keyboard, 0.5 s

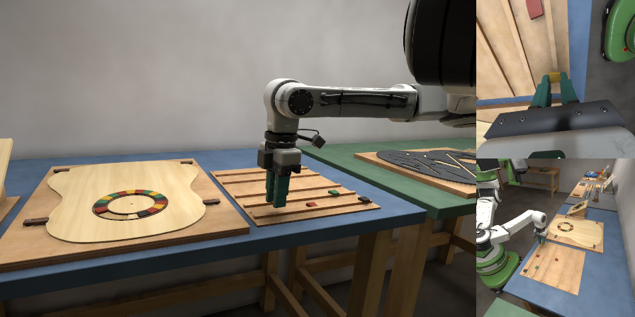R 95 263 623, 0 100 0, 41 0 -91, 22. Base. Camera 295, 1 27 96, 100 -4 0

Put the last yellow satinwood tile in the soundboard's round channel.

> a92 r17 s15 k1 q30 j1 x9
